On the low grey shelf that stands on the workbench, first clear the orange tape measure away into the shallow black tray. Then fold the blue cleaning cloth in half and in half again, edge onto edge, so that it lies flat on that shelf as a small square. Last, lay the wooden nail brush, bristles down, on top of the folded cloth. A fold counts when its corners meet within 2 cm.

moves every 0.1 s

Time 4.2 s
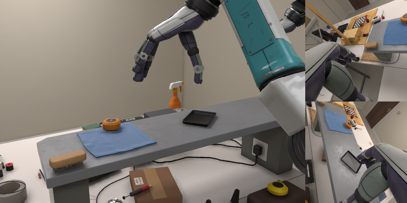C518 R591548490500600500404500529093t515490622i521603619m504605623r487605619l472601598e657560519 L508538399500600500596500472093t515510622i521397619m504395623r487394619l472398598e561549344

hold
R496503503500498500500t500504500i500497501m500496500r500496500l500498501e505499501
R490509508500494500500t500507500i500494502m500493500r500493500l500495503e512498502
R484515514500490500500t500510500i500491503m500490500r500490500l500493504e517500503 L501499500
R478520519500486500500t500510500i500490503m500489500r500490500l500494503e514502502
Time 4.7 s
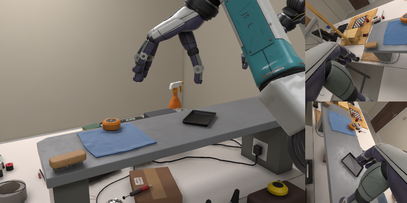C518 R585553494501600500402501517083t515499622i521596621m504597623r488596620l472596602e662560520 L508538399500600500596500472093t515510622i521397619m504395623r487394619l472398598e561549344

R474523521500484500500t500511500i500489502m500489500r500489500l501493503e508506501
R472525523500484500500t500511500i500489501m500489500r500489500l501492503
R471527524500483500500t500510500i500489501m500489500r500489500l501491503
R470528524500483500500t500507500i500490500m500489500r500490500l500490503
R471529523500483500500t500506500i500489500m500489500r500489500l500490502
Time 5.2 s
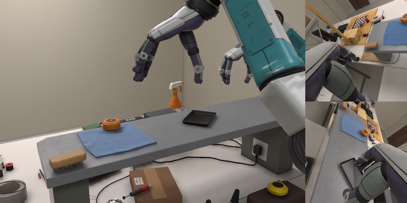C518 R569568507502600500401502485051t515513622i521579623m504579623r488580620l472583606e659565519 L508538400500600500596500472093t515510622i521397619m504395623r487394619l472398598e561549344

R472530522500483501500t500505500i500491500m500489500r500489500l500490502
R474531521501484501500t500506500i500491500m500489500r500489500l500490501
R474532521501486500500t500507500i500490500m500489500r500489500l500491501
R476533520501488500500t500508500i500493500m500494500r500494500l500493500
R478533517501490500500t500508500i500493500m500495500r500495500l500495500
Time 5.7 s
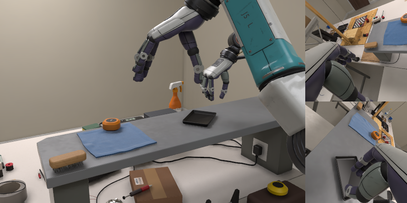C518 R555586519502600500409502459027t515523622i521565623m504564623r488565620l472569608e647571515 L508538399500600500596500472093t515510622i521397619m504395623r487394619l472398598e561549344

R483528514500492500500t500509500
R488520510500494501500t500505500l500497500
R493512506501497501500t500506500
R498505502501499500500t500504499i500498500m500499500
R500500500t501508497i500496499m500498499
